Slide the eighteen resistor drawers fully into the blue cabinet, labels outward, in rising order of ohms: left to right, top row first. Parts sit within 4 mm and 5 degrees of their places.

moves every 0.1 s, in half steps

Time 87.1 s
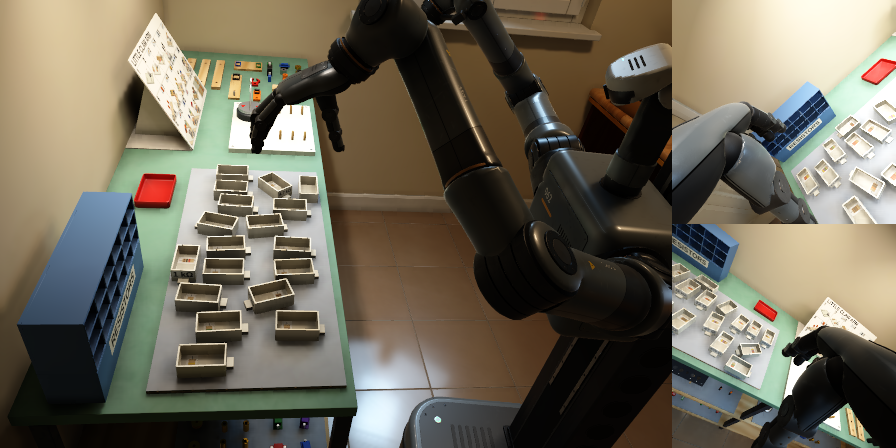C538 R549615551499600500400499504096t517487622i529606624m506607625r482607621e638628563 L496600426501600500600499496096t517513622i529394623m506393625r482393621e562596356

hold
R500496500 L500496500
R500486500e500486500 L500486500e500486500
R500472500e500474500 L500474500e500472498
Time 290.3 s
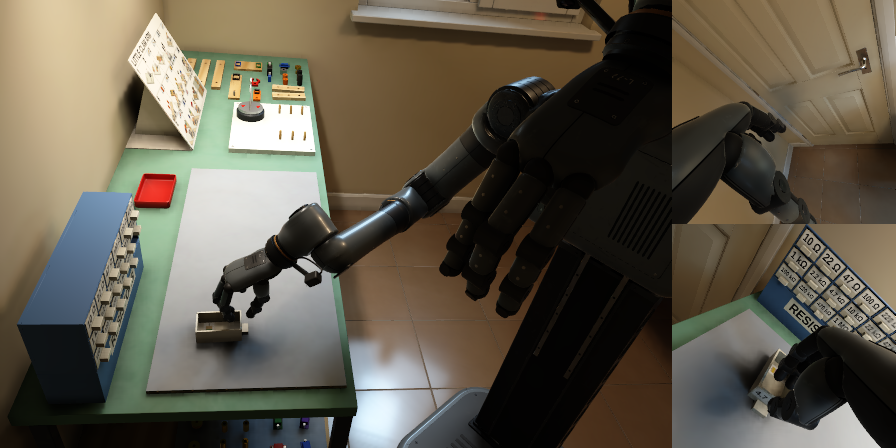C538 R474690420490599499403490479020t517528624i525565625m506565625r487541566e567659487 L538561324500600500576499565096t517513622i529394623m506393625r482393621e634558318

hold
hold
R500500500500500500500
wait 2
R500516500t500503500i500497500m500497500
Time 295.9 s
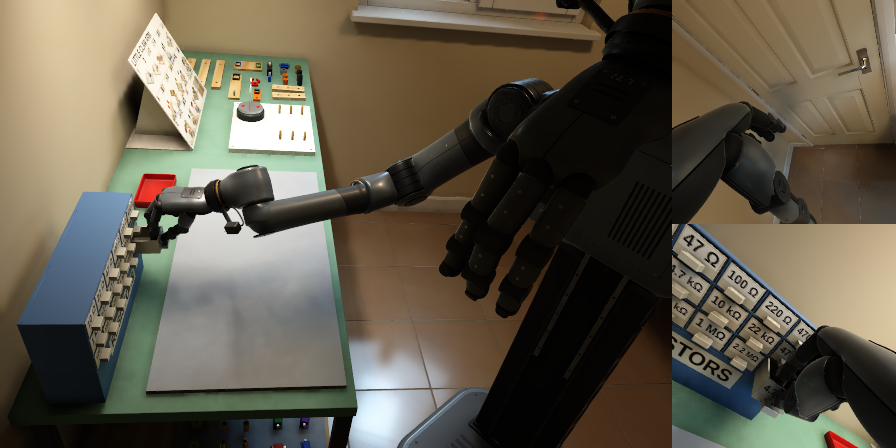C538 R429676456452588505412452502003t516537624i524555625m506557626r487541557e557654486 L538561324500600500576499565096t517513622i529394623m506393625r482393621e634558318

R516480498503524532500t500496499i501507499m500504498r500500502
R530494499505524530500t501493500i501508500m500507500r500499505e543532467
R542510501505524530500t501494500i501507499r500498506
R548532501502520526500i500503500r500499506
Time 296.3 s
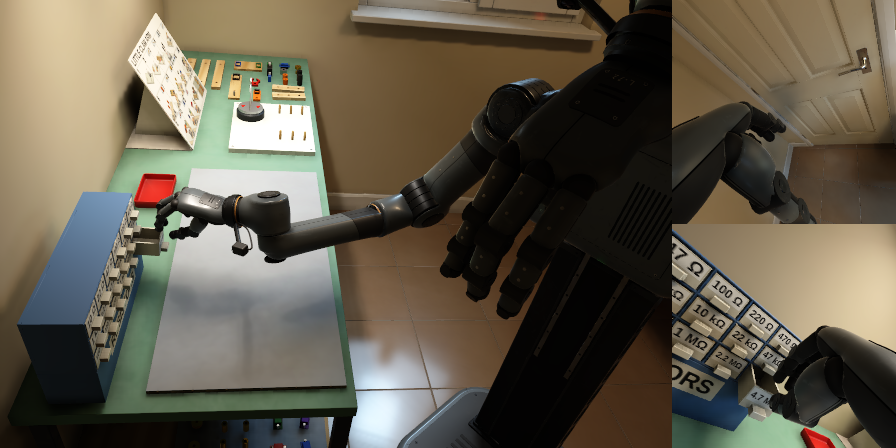C538 R435673456436575516426434515014t517532623i525563625m506562624r487540561e566661479 L538561324500600500576499565096t517513622i529394623m506393625r482393621e634558318

R548552501502514520500m500501500r500500505
R530560501502508512500
R504556502r500500502
R472534498
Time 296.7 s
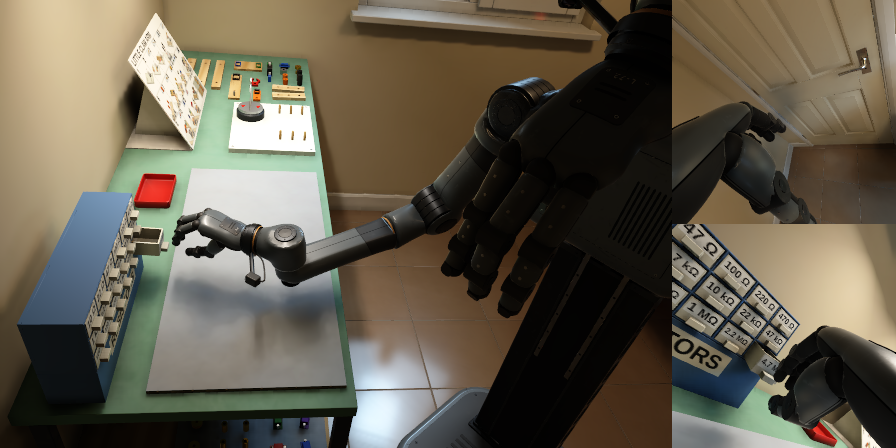C538 R441683456430568522434427518016t517531623i525563625m506563624r487540566e571663478 L539561324500600500576499565096t517513622i529394623m506393625r482393621e634558318

R448512495
R438500495
R440496497
R456496497
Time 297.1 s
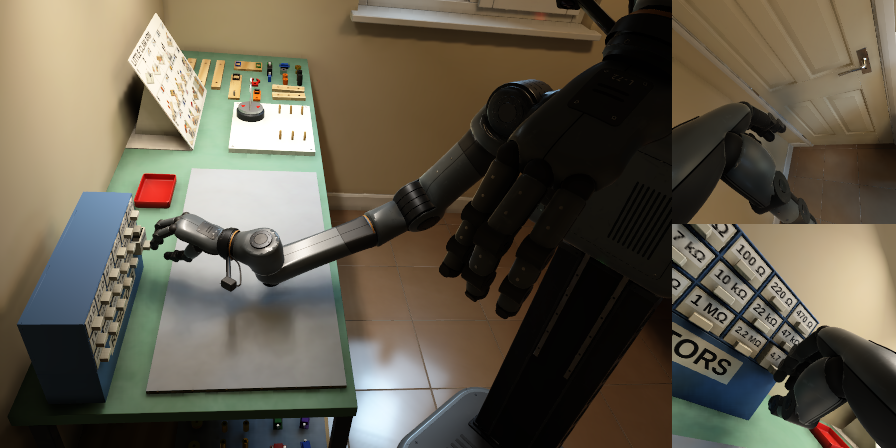C538 R429686455430568522434427518016t517531623i525563625m506563624r487540566e560659474 L538561324500600500576499565096t517513622i529394623m506393625r482393621e634558318

R476498498
R490498500
hold
R498500498
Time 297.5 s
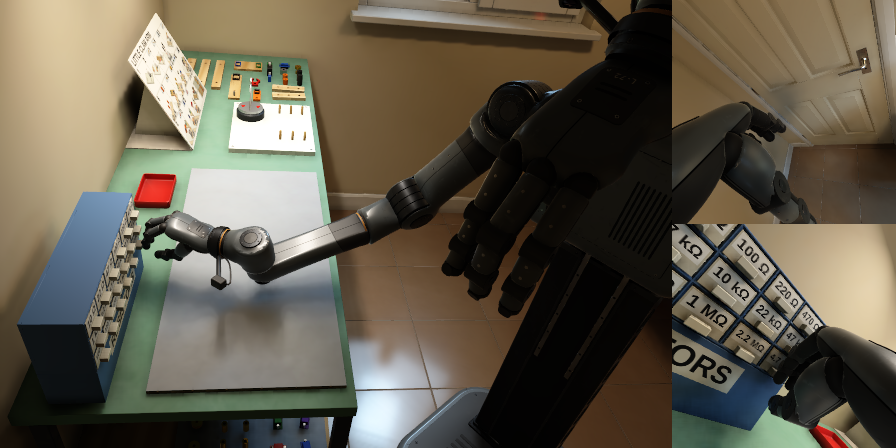C538 R426686455431569522434427519015t517531623i525560624m506563624r487540566e557657473 L539561324500600500576500565096t517513622i529394623m506393625r482393621e634558318

Ri500504501
R504500498t500497500i501509501m500503500
R524494500t500491500i501516501m500509500
R548486503t500486500i502523500m500514500
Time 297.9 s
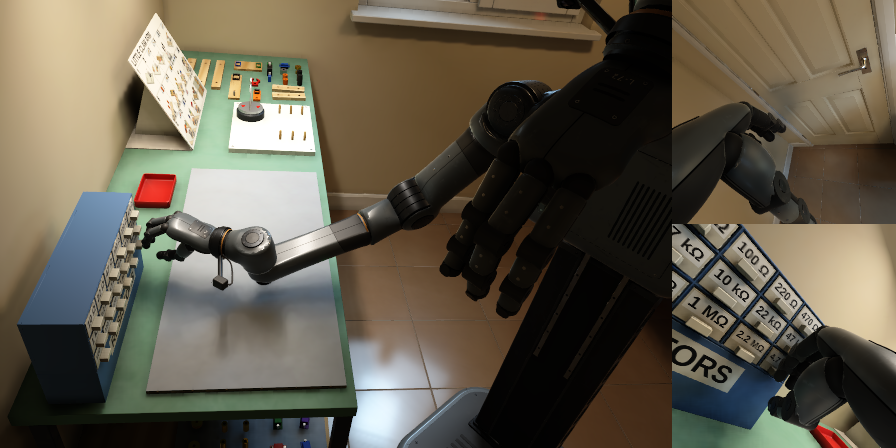C538 R427686455431569522434427518018t517529623i525564624m506564624r487540566e559658474 L538561324500600500576499565096t517513622i529394623m506393625r482393621e634558318

R574480509i501514499
R592474508i500504500
R600474508i500497500
R594476508
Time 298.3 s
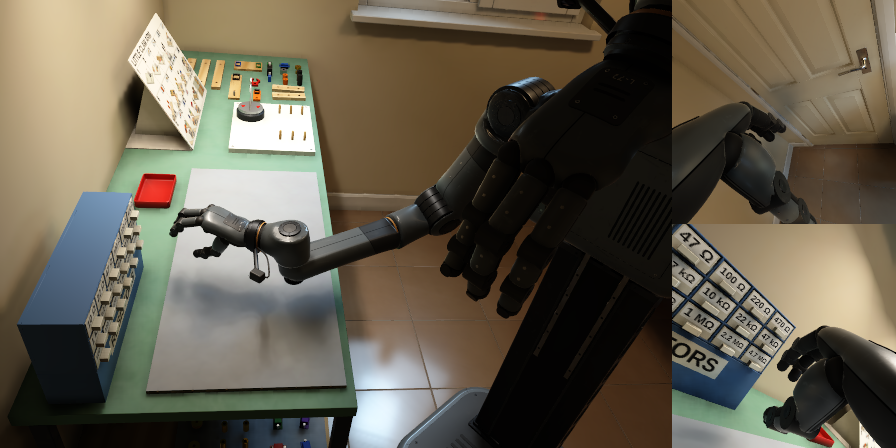C538 R446680456430569521434427518045t517517623i527579625m506577624r487540566e576664479 L538561324500600500576499565096t517513622i529394623m506393625r482393621e634558318

R572480507
R550486505
R526494502
R508500500
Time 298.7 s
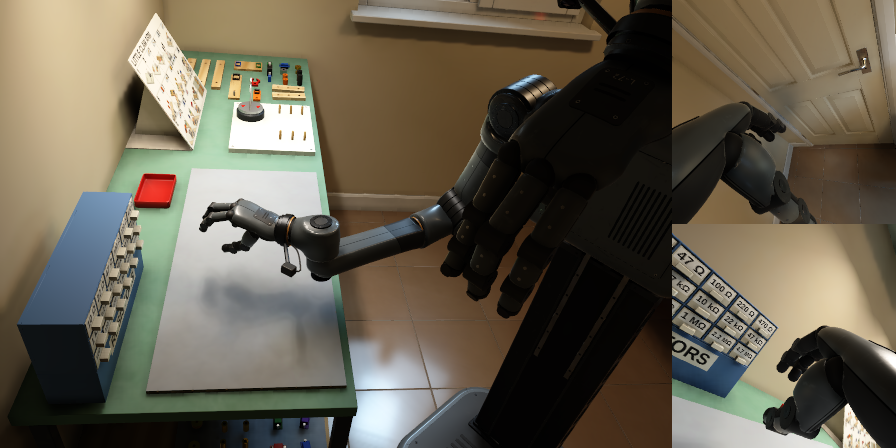C538 R458677458430568521434427518045t517516623i526578624m506577624r487540566e587665482 L538561324500600500576499565096t517513622i529394623m506393625r482393621e634558318

hold
hold
hold
hold
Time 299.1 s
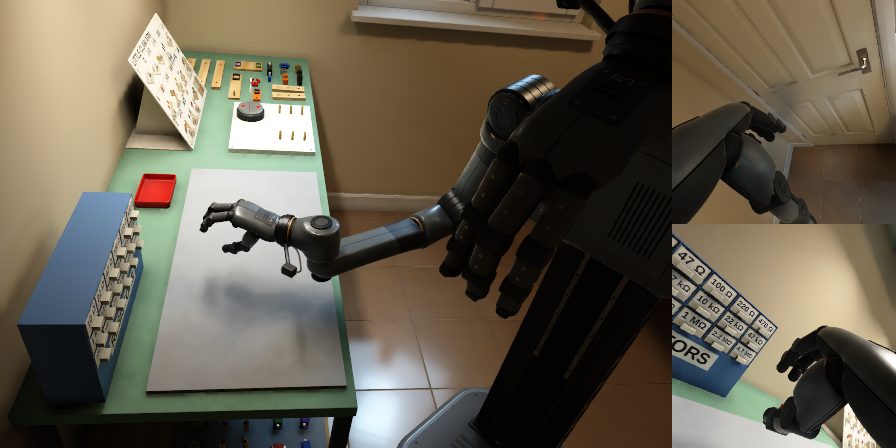C538 R458677458430568522434427518045t517516623i526578624m506577624r487540566e588665482 L538561324500600500576499565096t517513622i529394623m506393625r482393621e634558318

hold
hold
hold
hold
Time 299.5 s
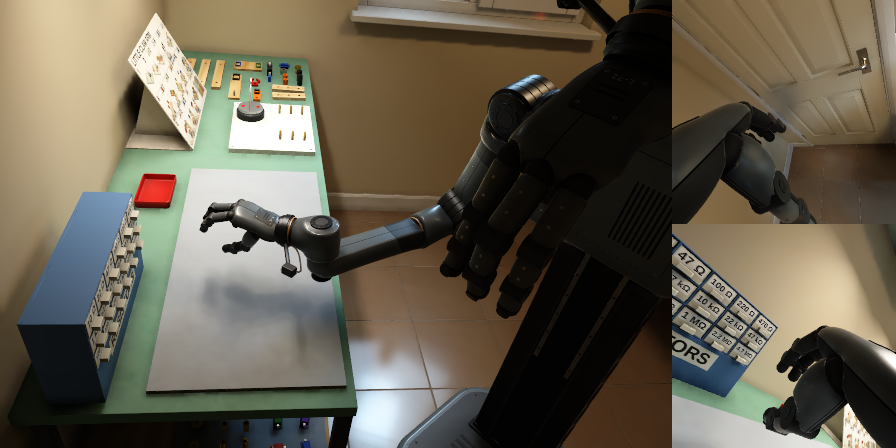C538 R458677458430568522434427518045t517516623i526578624m506577624r487540566e588665482 L538561324500600500576499565096t517513622i529394623m506393625r482393621e634558318

hold
hold
hold
hold
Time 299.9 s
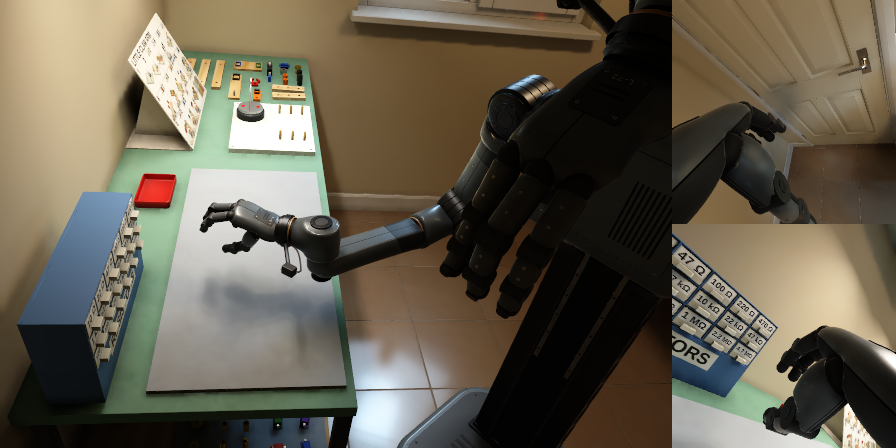C538 R458677458430568522434427518045t517516623i526578624m506577624r487540566e588665482 L538561324500600500576499565096t517513622i529394623m506393625r482393621e634558318

done
